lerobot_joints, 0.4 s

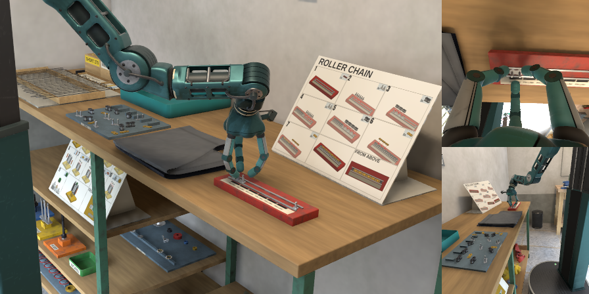R joints 68 34 61 39 -106 78, 312 -403 48, 0 0 -100, -76 -65 0, 26, tips 0 -21 153, 18 11 153, -19 11 153. Torso joints 763. Base. Camera -835 -966 551, 83 45 -33, 49 -87 3
{"j1.pos": 68.2, "j2.pos": 33.8, "j3.pos": 60.8, "j4.pos": 38.9, "j5.pos": -105.5, "j6.pos": 78.3, "grip.pos": 18, "thumb_x.pos": 0.0, "thumb_y.pos": -21.4, "thumb_z.pos": 152.7, "index_x.pos": 18.4, "index_y.pos": 10.6, "index_z.pos": 152.7, "middle_x.pos": -18.6, "middle_y.pos": 10.7, "middle_z.pos": 153.0, "t1.pos": 763.1, "forward.pos": 0.0, "left.pos": 0.0, "turn_left.pos": 0.0}

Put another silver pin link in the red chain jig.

{"j1.pos": 68.3, "j2.pos": 33.8, "j3.pos": 64.7, "j4.pos": 39.6, "j5.pos": -108.6, "j6.pos": 80.9, "grip.pos": 18, "thumb_x.pos": 0.0, "thumb_y.pos": -21.5, "thumb_z.pos": 152.7, "index_x.pos": 18.5, "index_y.pos": 10.5, "index_z.pos": 153.0, "middle_x.pos": -18.4, "middle_y.pos": 10.6, "middle_z.pos": 152.9, "t1.pos": 763.1, "forward.pos": 0.0, "left.pos": 0.0, "turn_left.pos": 0.0}
